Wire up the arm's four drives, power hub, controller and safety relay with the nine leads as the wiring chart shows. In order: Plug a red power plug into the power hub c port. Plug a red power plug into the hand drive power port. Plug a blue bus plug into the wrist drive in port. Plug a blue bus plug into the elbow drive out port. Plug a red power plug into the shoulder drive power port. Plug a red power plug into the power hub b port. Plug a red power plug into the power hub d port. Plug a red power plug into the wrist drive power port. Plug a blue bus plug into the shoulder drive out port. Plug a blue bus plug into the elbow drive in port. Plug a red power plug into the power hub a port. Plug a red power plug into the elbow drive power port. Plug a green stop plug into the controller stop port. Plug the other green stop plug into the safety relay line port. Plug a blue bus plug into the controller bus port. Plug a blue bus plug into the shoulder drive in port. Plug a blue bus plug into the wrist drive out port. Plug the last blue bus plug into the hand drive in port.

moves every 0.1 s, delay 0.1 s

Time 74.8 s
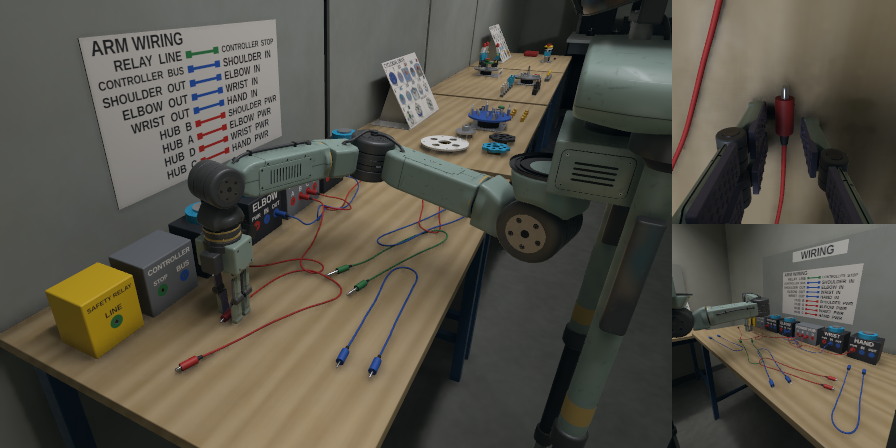C527 R452633421500600500409500542023e518580482

hold
hold
hold
hold
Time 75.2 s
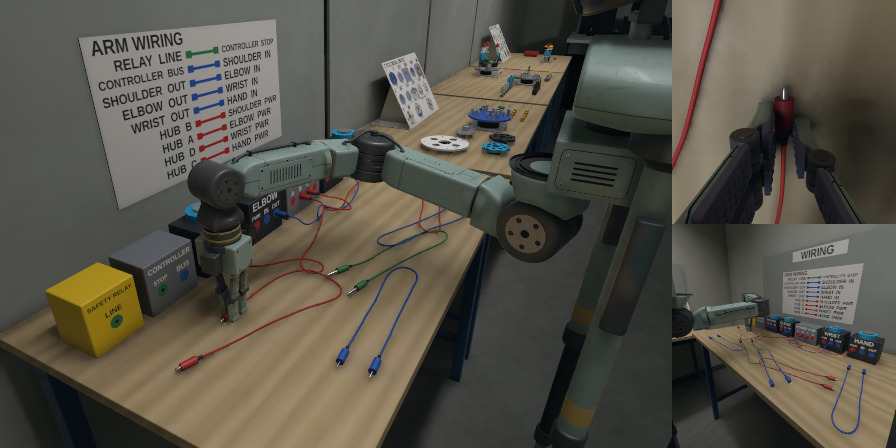C527 R452633421500600500409500542012e518580482

hold
hold
R501490501
R502477502
R504460507500502500500e506479502
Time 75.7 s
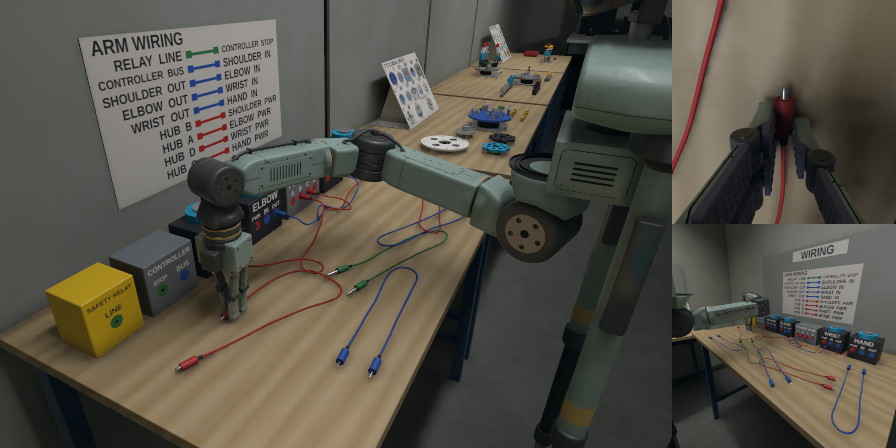C527 R452630422500600500409500542012e518579482

R507450515500505500500e510474505
R513456531500511500500e521478517
R520469546500518500500e531484527
R523483554500522500500e538491532
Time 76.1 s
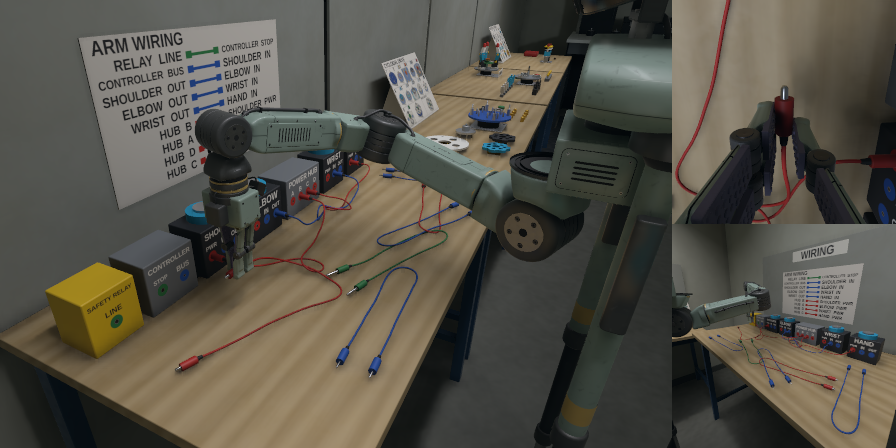C527 R456612431499600500415499552012e523570485

R525486557500524499500e539493530
R527489558500524499500e542495529
R529491560500524499500e546496528
R529492560500524499500e546497524
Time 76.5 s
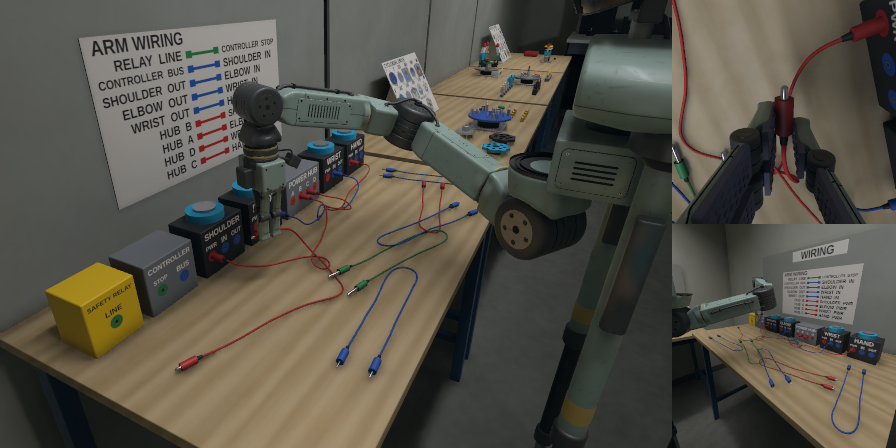C527 R467607454499600500437500578012e540567498

R528493561500524499500e545497520
R527497562500524499500e548488515
R526503561500523500500e547485511
R527509561501523500500e542494510
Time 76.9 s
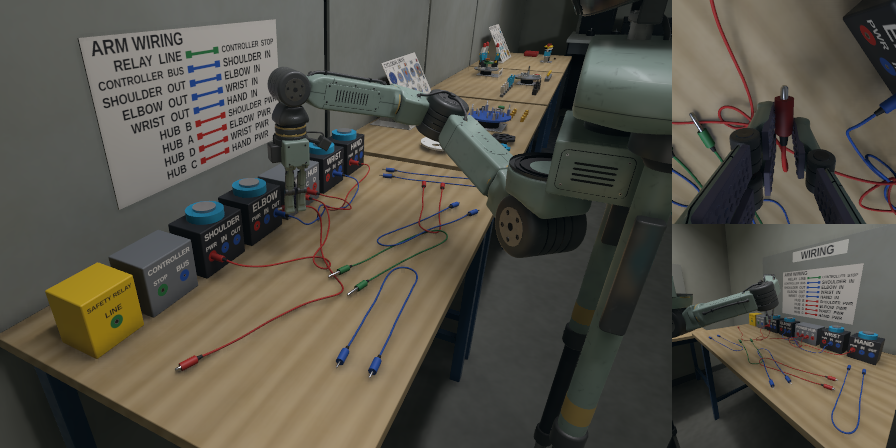C527 R478605480500600499467501594012e560565507

R527513561501524500500e539505510
R526515562500524500500e535507508
R525513561500524500500
R526513562501524499500
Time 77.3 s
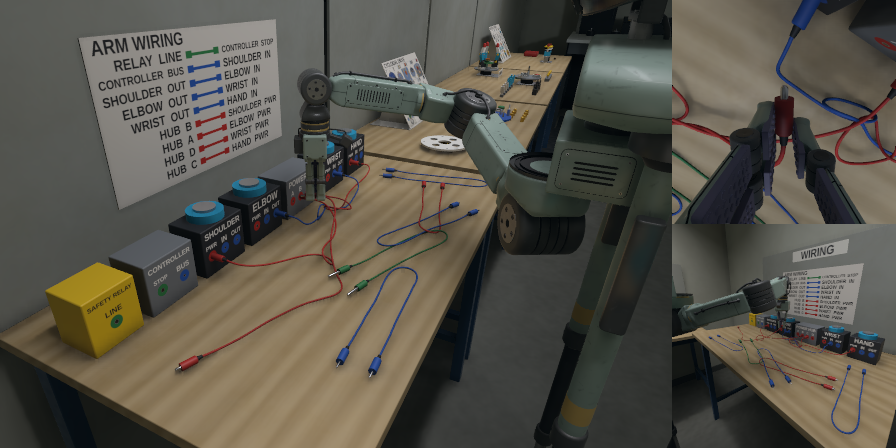C527 R489610505500600499501501600012e576565511

R527514562501523499500e524507503
R524515560500522500500e519506502
R519514558501522500500e511507502
R504517548501517500500e495509502
